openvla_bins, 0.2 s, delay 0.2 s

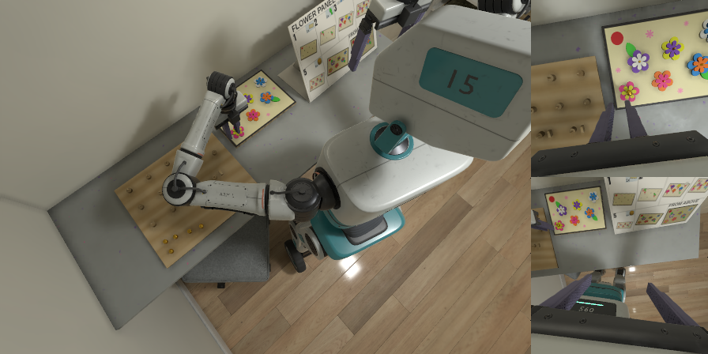R 288 -316 708, 2 35 94, 90 -41 13, 128. L -117 -160 982, 2 35 94, 76 -61 21, 26. Base. Camera 930, -2 -35 -94

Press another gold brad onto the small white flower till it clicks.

128 128 128 128 128 128 255 117 160 116 128 123 113 51 128 128 128
